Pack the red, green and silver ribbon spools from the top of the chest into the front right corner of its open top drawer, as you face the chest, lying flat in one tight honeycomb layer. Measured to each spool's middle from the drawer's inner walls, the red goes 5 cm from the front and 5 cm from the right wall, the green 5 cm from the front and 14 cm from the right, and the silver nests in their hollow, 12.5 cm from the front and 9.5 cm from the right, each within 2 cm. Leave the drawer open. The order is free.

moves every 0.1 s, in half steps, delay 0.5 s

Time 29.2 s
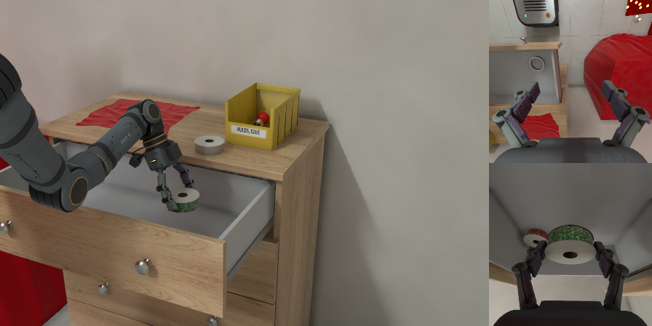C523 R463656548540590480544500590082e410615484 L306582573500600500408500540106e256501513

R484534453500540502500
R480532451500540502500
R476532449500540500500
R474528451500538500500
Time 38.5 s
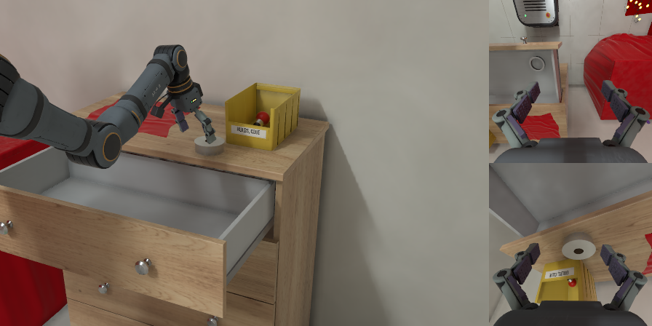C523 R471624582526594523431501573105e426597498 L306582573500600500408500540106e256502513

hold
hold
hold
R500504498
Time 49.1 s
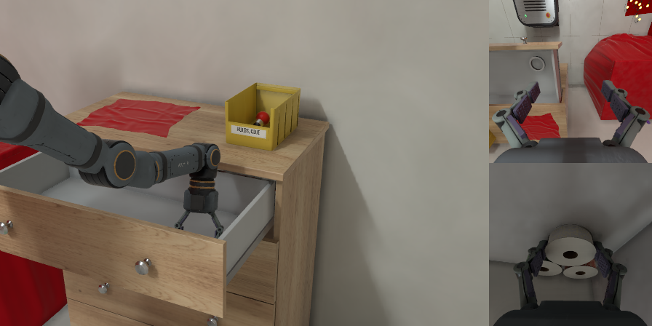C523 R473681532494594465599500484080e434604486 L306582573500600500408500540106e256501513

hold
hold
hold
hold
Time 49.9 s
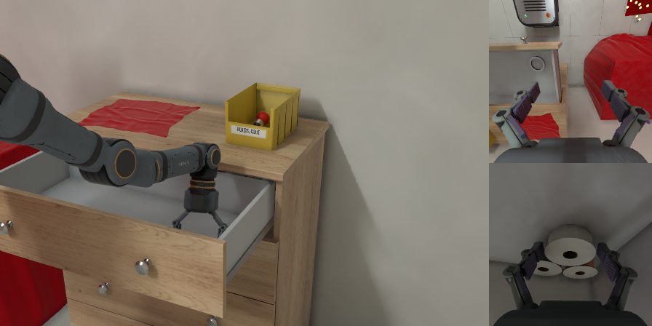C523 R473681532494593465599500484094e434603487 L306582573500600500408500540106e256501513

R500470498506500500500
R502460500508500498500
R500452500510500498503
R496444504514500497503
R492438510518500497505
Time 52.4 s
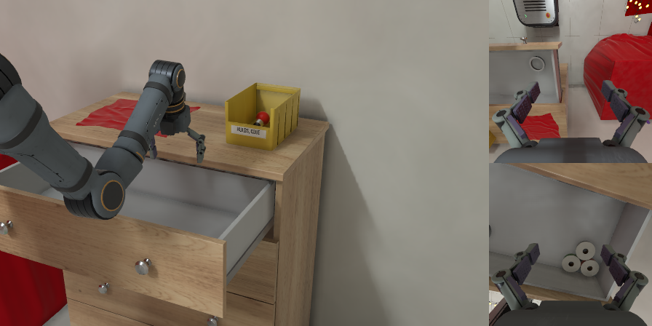C523 R460629553504597525599500484106e430615474 L306582573500600500408500540106e256501513

hold
hold
hold
R502498498
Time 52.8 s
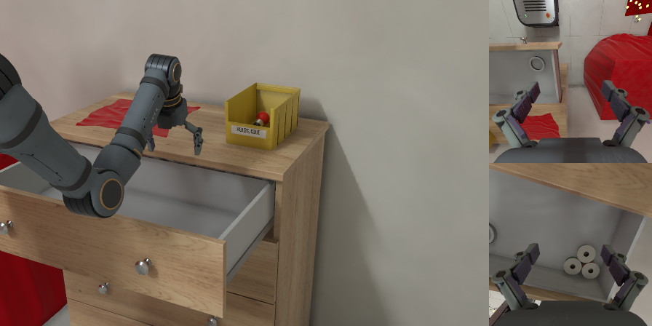C523 R458625555505596529599500484106e429615475 L306582573500600500408500540106e256501513

hold
hold
hold
hold
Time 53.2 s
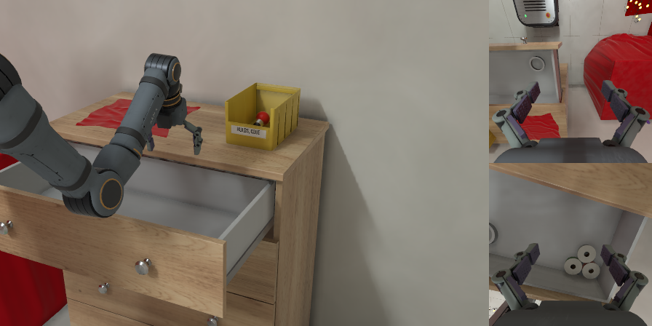C523 R458625555505596529599500484106e429615476 L306582573500600500408500540106e256501513

hold
hold
hold
hold
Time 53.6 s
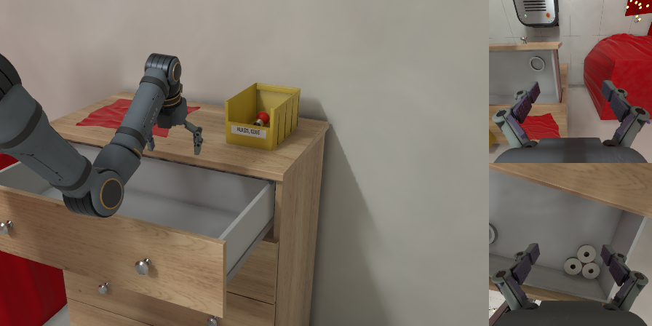C523 R458625555505596529599500484106e429614476 L306582573500600500408500540106e256501513

done
